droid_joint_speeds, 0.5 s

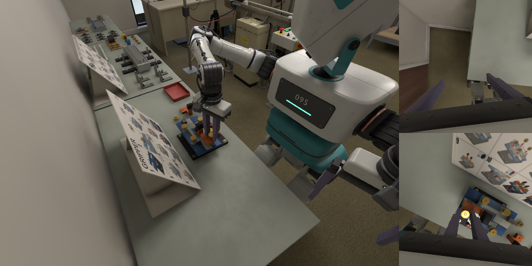R joints 117 38 -98 108 112 -92 49, 409 -148 110, 0 0 -100, 32 -95 0, 28. L joints 136 62 -100 112 -58 110 -113, 345 293 207, 0 0 -100, 23 -97 0, 128. Torso joints 264. Base. Camera 684 266 651, -32 -60 -73, -85 52 -5

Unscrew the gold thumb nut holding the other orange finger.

[0.21, -0.03, -0.26, 0.00, 0.13, 0.16, 2.16, 0.78, 0.00, 0.00, 0.00, 0.00, 0.00, 0.00, 0.00, 0.00, 0.001, 0.000, 0.000, 0.000]
